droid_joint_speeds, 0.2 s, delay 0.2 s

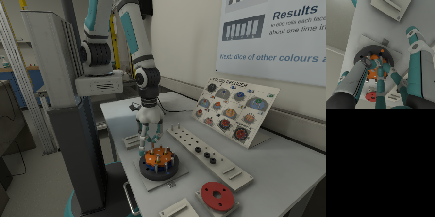R joints 59 29 132 -1 19 -43, 251 -323 99, 0 0 -100, 96 -27 0, 6, tips 0 -9 146, 89 -29 145, 6 9 146, -7 11 146, -90 -29 145. Torso joints 671. Base. Camera 162 -835 436, 25 90 -37, 96 -28 -3

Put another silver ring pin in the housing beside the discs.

[0.00, 0.12, -0.04, 0.00, -0.09, 0.01, 1.00, 0.000, 0.000, 0.000, 0.000, 0.000, 0.000, 0.000, 0.000, 0.000, 0.000, 0.000, 0.000, 0.000, 0.000, 0.000, 0.000, 0.000, 0.000, 0.00]
